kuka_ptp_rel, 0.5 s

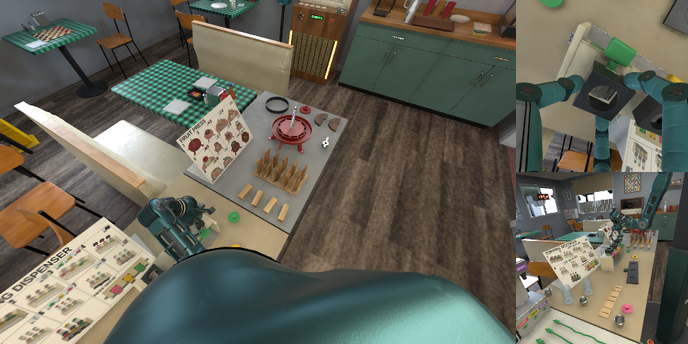R joints -22 12 101 -39 -100 -113, 451 78 184, -1 1 -100, -56 83 1, 55, tips 0 -33 151, 32 19 152, -33 19 152. Torso joints 839. Base. Head -25 55. Camera 95 -31 924, 52 -24 -82, -42 -91 0

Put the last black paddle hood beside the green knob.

PTP_REL {A1 -0.19, A2 -0.58, A3 -0.20, A4 -0.28, A5 0.85, A6 0.75}
GRIP(40.8)
SET_index({index_x -1.1, index_y 0.0, index_z -0.7})
